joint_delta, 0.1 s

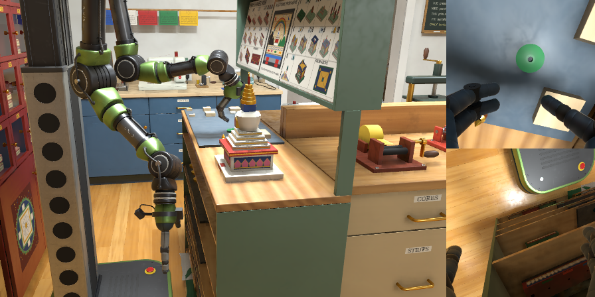R joints 45 -17 75 -32 -45 -103, 229 -387 687, 8 20 -98, 19 96 21, 126, tips 0 -88 137, 12 87 138, -12 87 138. L joints -20 0 101 -20 -67 -148, 510 102 931, -1 0 -100, 98 17 -1, 52, tips 0 35 134, 12 -34 136, -12 -34 135. Torso joints 758. Base. Camera 202 -1360 1277, 17 94 -30, 98 -18 1

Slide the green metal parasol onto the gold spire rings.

R499500499498499502500t500500500i500500500m500500500 L557484480526555455499t500498500i500501500m500501499 B500500500
